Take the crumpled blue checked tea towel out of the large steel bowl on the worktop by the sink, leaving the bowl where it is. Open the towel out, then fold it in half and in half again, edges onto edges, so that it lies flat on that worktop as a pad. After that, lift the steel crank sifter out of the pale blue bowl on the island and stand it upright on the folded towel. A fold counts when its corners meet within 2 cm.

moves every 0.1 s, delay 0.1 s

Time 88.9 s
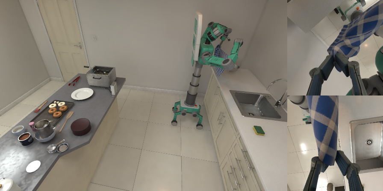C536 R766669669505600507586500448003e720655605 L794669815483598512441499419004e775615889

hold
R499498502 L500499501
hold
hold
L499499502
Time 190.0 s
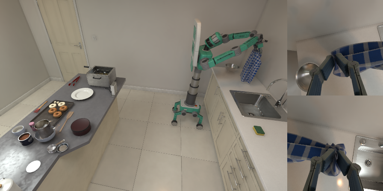C536 R882662717550586491481500402005e782649692 L890662755549587490481500402004e805644816

hold
hold
hold
hold
hold
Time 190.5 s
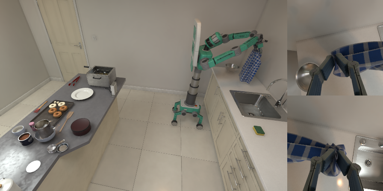C536 R882662717550586491481500402005e782649692 L890662755549587490481500402004e805644816

hold
hold
hold
hold
hold
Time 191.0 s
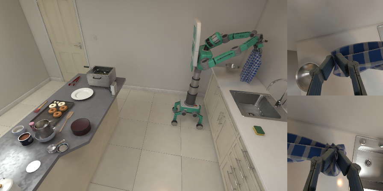C536 R882662717550586491481500402005e782649692 L890662755549587490481500402004e805644816

hold
hold
hold
hold
hold
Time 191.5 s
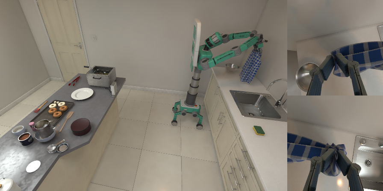C536 R882662717550586491481500402005e782649692 L890662755549587490481500402004e805644816

hold
hold
hold
hold
hold
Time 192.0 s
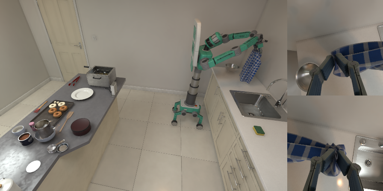C536 R882662717550586491481500402005e782649692 L890662755549587490481500402004e805644816

hold
hold
hold
hold
hold
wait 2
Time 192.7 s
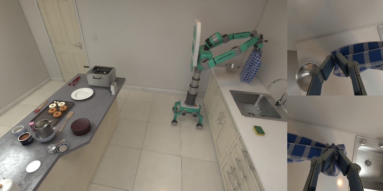C536 R882662717550586491481500402005e782649692 L890662755549587490481500402004e805644816

hold
hold
hold
hold
R492501501 L493501501
R486504502 L486505502e504502514
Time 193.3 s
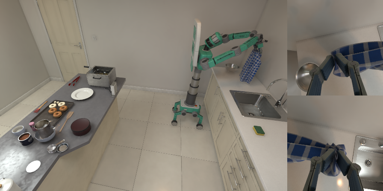C536 R881663717550586490481500402005e782649690 L889663755549587490481500402004e805644817

R477508503 L476508504
R469511505500500501500e495500466 L469511506500501500500
R464514507e495501467 L464514507
R463516507e494502471 L462516507
R464517507500500502500e494502475 L463517507
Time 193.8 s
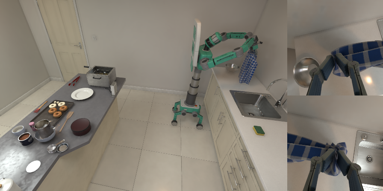C536 R867670720550586490480500402005e778647671 L874670758550586490480500402004e804640835

R464518507 L464519507501500502500
R464519507501500502500 L464519508501500503500e499500519
R464519507501500502500 L464520508e499503517
R464519507501500503500 L464519507500500502500e499502516
R464519507 L464520507501500502500e498501513
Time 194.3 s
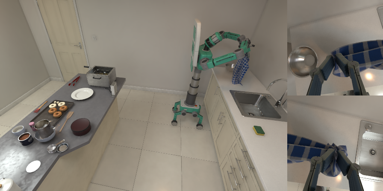C536 R848680723548587491480500402005e774647660 L856681762548587490480500402004e802639847

R464519507500500503500 L465519507501500503500e498501512
R464520507500500503500 L465520507501500503500e499502510
R465520507501500504500 L465520507501500504500e500502509
R465521507501500504500 L465521507501500504500e500502508
R465521507501500505500 L465521507501500505500e500502506
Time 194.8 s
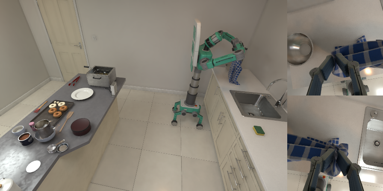C536 R830692727544590492480500402005e772648654 L838692766544590491480500402004e801639854

R466521507501500505500 L465521507501499505500e501503505
R466521507501500505500 L466520507501499505500e501503504
R465521507500500504500 L466521506501500504500e501503503
R466519506500500504500 L467520506501500504500e502503502
R469518506501500504500 L468518506501500504500
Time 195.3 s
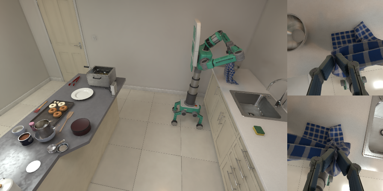C536 R813703730537593492480500402005e772650653 L820704769537593493481500402004e800640856

R476514504501500504500 L476513505
R484509503 L484509503500500502500
R492503501 L492503501500500502500
hold
hold
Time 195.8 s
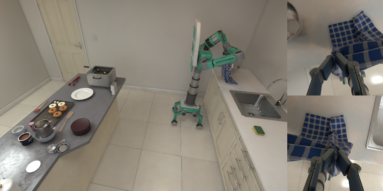C536 R806708732534594493480500402005e772650653 L813708770533594493481500402004e800639857

L499499500
hold
hold
R499499500
R501499500 L499498499
hold
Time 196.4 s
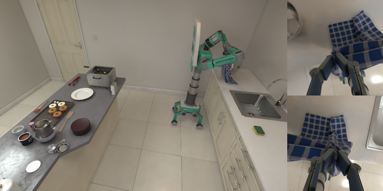C536 R806708732534594493480500402005e772650653 L813708770533594493481500402004e800640856

hold
L499499500
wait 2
R503501496499500501500 L504501496499500500500
R509505492498500502500e504509497 L510504491498500501500
R518511485496500503500e506514496 L518510484496500503500
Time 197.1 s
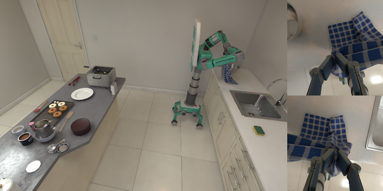C536 R808709730532594492480498402005e773651652 L815709769533594492481499402004e801641855

R526515479494500503500e507515497 L526514479494501504500
R530517475493500504500e507514498 L531517476493501504500
R531518474493500504500e507513499 L532517474493500504500e519526488
R531519474493500504500e508514501 L531517473492500504500e518527486
R531518474493500504500e509514504 L531517473492501504500e517527486
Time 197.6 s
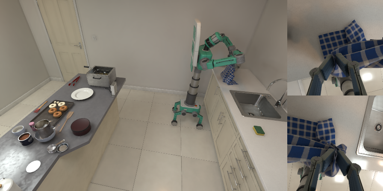C536 R824719718525595481481486403005e776659651 L831718756525595481481486403004e810652849

R531518475492500504500e510514506 L532517474492501504500e515527485
R531519475492500504500e511514508 L532518474492500503500e514528483
R531521476493501504500e512515510 L532520475492500503500e513529484
R531521477493501503500e512516512 L531522476492500503500e513530483
R530524479493500503500e513518514 L531524478492500502500e511531483
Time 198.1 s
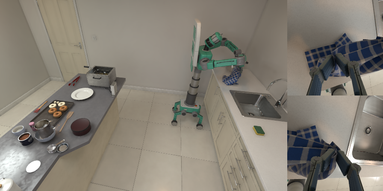C536 R842731705517594469482472406005e781666655 L849730743517593469481472406004e817666841

R530525480493500502500e514519516 L531524479492500501500e510532482
R530525480493501502500e514521519 L531525480493501501500e509534481
R531525481493501502500e514522522 L530525480493501502500e507535479
R530526481493500502500e514525524 L530526480492500502500e506536478
R530525482493500502500e514526526 L530524481493500501500e502536475
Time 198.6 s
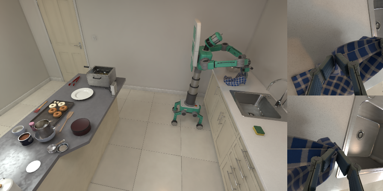C536 R858745694511590457483460410005e788676665 L866744732513590457482460410004e821682831

R527524487496500502500e512526527 L527525486495500501500
R523524494e511528526 L524524493
R519523504502500499500 L520524503501500499500
R515523512504500498500 L516522511504500498500
R513522516506500498500 L513522516507500498500
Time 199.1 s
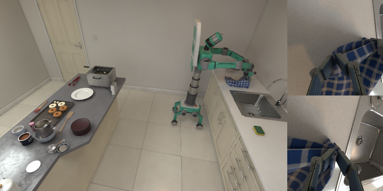C536 R871759692508590457483459411005e793689676 L879757730512589456482459411004e822694822

R512522518507500497500 L512521518508499498500
R510519519509500497500 L509519518509499498500
R508516520510499497500 L507516519510500497500
R506512520511499497500 L505512520511500497500
R504511520512500497500 L503509520511500498500
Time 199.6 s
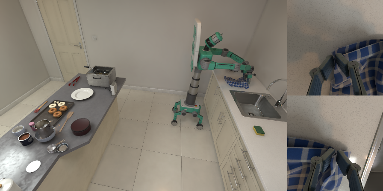C536 R877769702512595472482474405005e794697683 L884768739516595471481475405004e821696818

R503510520512500497500 L502509521512500498500e498507491
R503511520512500497500 L502510520512500497500e498507491
R503510519512500498500 L502510520511500497500
R502509518511500498500 L502507518511500497500
R501506514508500498500 L501506514508500498500
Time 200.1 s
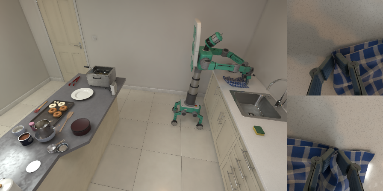C536 R879775712515598492481495402005e794702684 L886773750520598491480495402004e821697816

R500504509505500498510 L500503509506500499500
R499501503503500499500 L499501506
R497499499502500500524
R497499495e499509500
R496499492500500500534e499507497
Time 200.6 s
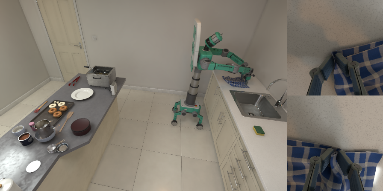C536 R880776714517599497481500402028e794704683 L886775752521598496480500402004e820697815

R496500491 L499498500
R496500491500500500515
R496500491
R496499490500500500510
R496499491
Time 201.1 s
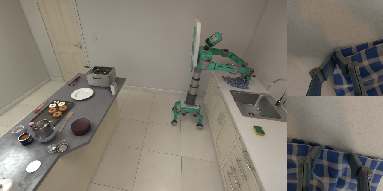C536 R879777709516599497481500402066e793704679 L887775752520598496480500402004e820697815

R496499492
R497499494
R497498496
R497496497
R497493496500500499497
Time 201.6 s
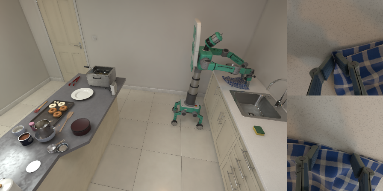C536 R878777706516599497481500402066e792703676 L887775752520598496480500402004e820697815

R497488495
R497484493500500500492
R495483491500500501500
R493482487500500502493 L498498501
R490483481501500503500
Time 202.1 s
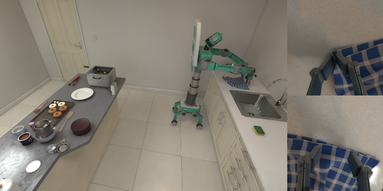C536 R877770702516599497481500402051e791698670 L887775752520598496480500402004e820697815

R487484478501500504497
R487485477501500504500e496498485
R487487478501500504500e497499487
R490490483500500503500e496500491
R493492489500500502500
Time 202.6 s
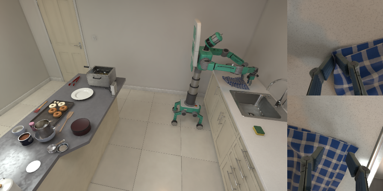C536 R872763691510600498481500402048e788694659 L887775752520598496480500402004e820697815

R495496496
hold
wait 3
L498498502
R499498502
hold
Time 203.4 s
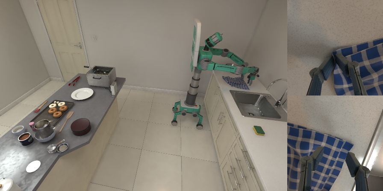C536 R871763689508600499481500402048e788694659 L886775752520598496480500402004e821697816

hold
L498498502
hold
R499501503500501500500 L499498502500500500510
R501505506500503500500 L499498503500500500506
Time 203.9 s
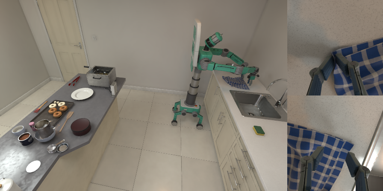C536 R871763690508600499481500402048e788694659 L886775752520598496480500402004e821697816

R502509509500504500503 L499498504500500500517
R503509510500505500500 L499498505
R502507507499504500500 L499497506500500500526
R500502504 L499497507
L500497507500500500524
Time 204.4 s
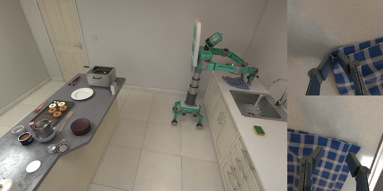C536 R873767693508600498474500403051e790697664 L887774754520598496480500402031e821696818

L499497506
L499497505
hold
L499497502
L499493501
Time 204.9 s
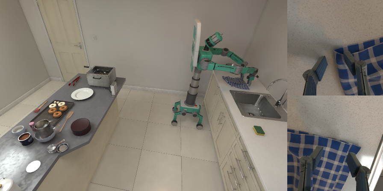C536 R873767693508600497474500403051e790697664 L887774756520598496480500402037e821695819

L498488500
L497482499
L497481497
L498482494
L497487488
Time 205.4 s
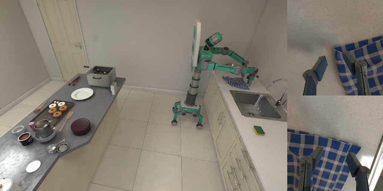C536 R873767693508600497474500403051e790697664 L887767755520598496480500402037e821691819

L497492483
L495496479
L495498480e494512475
L496498483e494514479
L497499488e495511482
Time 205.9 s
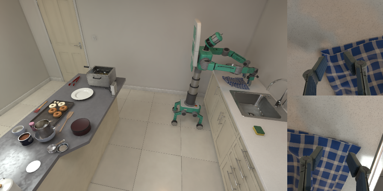C536 R873767693508600497474500403051e790697664 L886765744520598496480500402037e819693809

L497499494
hold
L498498501
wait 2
R499500501 L499500501500500499491
R499501501 L500503502500500499483
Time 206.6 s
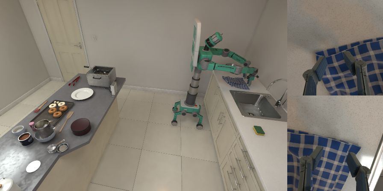C536 R873767693508600497474500403051e790697664 L886765742520598496480500402037e818694807

R499504501 L501506502
R500505501 L501509503500499500477
R501507501501499499500 L502511503
R501506501 L503511503
R499507501 L502510503
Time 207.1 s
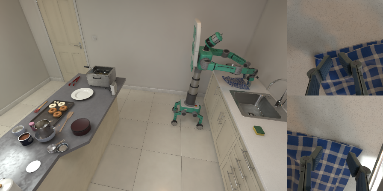C536 R874771693509600498475501403051e790699665 L887770743521598497481500402014e817698804

R499508502 L500510502
R499508501 L499509502
R499507501 L498508502
R498505500 L498505502
R498503501 L498502502
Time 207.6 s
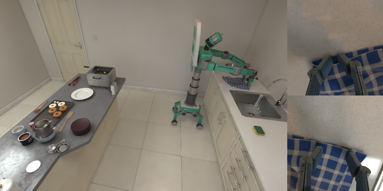C536 R874776693509600499475501403051e791702667 L888776743521598497481501402014e816702802

hold
R498499501 L497499502
L497498501499500500500
hold
hold
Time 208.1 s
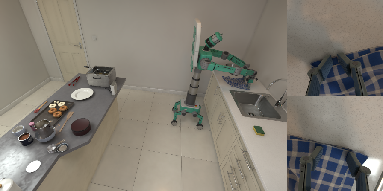C536 R874777693509600499475501403051e791702667 L889776743521598496481500402014e816702802

R498499501 L497499502
R498500501
R498500500
R497499498
R497499496 L498499502
R497499494
R496499493e500507499
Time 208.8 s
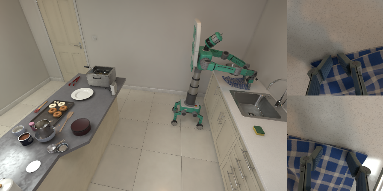C536 R874777692509600498475501403051e790702666 L888777743521598496481500402014e816702802

R496499492
R496500493
R497499492
R497499493
R497499493
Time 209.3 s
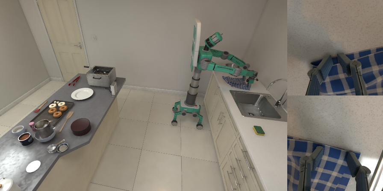C536 R873777688509600499475501403050e789702662 L888777743521598496481500402014e816702802

R497499495
R497499497
R498499499
hold
hold
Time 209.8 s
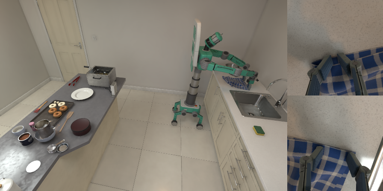C536 R872777686509600498475501403050e789702661 L888777743521598496481500402014e816702802

hold
L498495502
L499491502500500500508
L500485504
L499481506500500499520
L498483512
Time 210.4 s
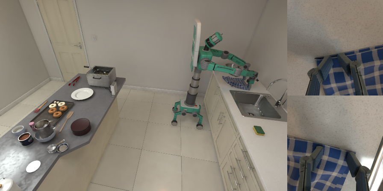C536 R873777686509600498475501403051e789702661 L889772744521598496481500402015e817699804

L496489518500500500524
L495494523e507496525
L495496524
L496497519
L497497513
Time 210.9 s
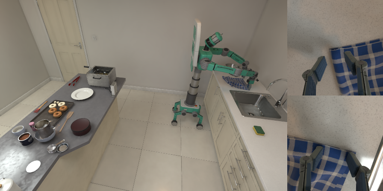C536 R873777686509600498475501403051e789702661 L887769754521598496481500402039e821693818

L497498506
hold
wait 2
L499498501500501500500
L499499501
L498503500
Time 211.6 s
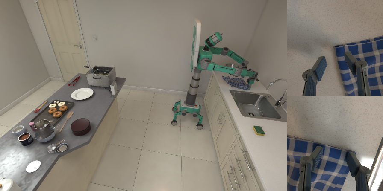C536 R873777686509600498475501403051e789702661 L887769755521598496480500402039e821693819

L498508500
L498510499
L498510499
L498510499
R498499501500500500490 L499509499500500500494
